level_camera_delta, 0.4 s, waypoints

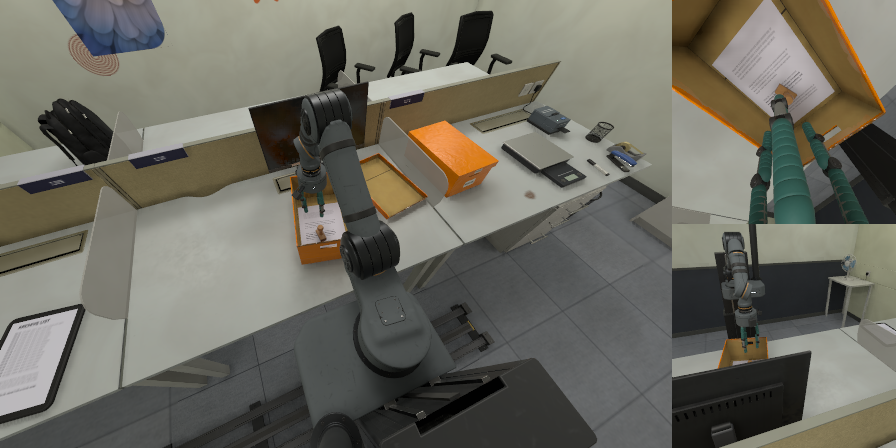R -83 737 607, 0 100 0, 98 0 18, 62. Base. Camera 929, 0 81 58, 100 0 0

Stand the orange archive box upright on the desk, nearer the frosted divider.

R417489527500499500500 B500500500
